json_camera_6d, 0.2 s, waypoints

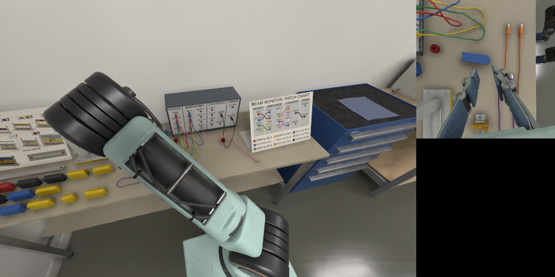R -247 55 724, 33 53 78, 46 64 -62, 28. Base. Head -14 46. Camera 706, 0 -70 -72
{"arm": {"position": [-0.247, 0.055, 0.724], "rotation": [0.824, -0.565, 0.030, 0.459, 0.635, -0.622], "gripper": 0.028}, "base": [0.000, 0.000, 0.000], "head": [-0.248, 0.800]}

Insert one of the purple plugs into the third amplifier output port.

{"arm": {"position": [-0.287, 0.090, 0.721], "rotation": [0.889, -0.452, -0.065, 0.298, 0.683, -0.667], "gripper": 0.028}, "base": [0.000, 0.000, 0.000], "head": [-0.248, 0.799]}
